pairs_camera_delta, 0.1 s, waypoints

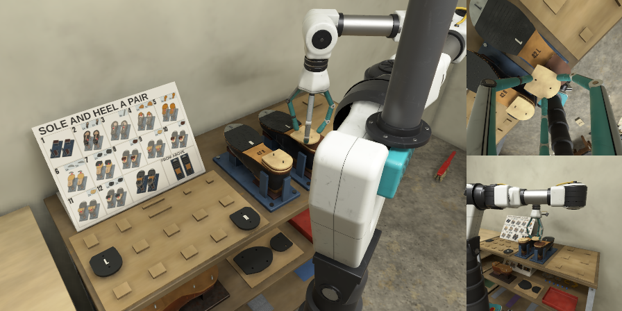R 214 -67 1116, 2 79 62, 74 41 -54, 60, tips 0 -35 198, 33 19 199, -32 19 199. Base. Camera 823, 0 -78 -62

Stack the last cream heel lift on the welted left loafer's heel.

position x=+25 y=-6 z=+7 rotation rx=+0.8 ry=+4.3 rz=+3.5 grip=-15 thumb thumb_x=+0 thumb_y=+15 thumb_z=-3 index index_x=-22 index_y=-12 index_z=-6 middle middle_x=+21 middle_y=-12 middle_z=-6 | base forward=+0 left=+0 turn_left=+0.0
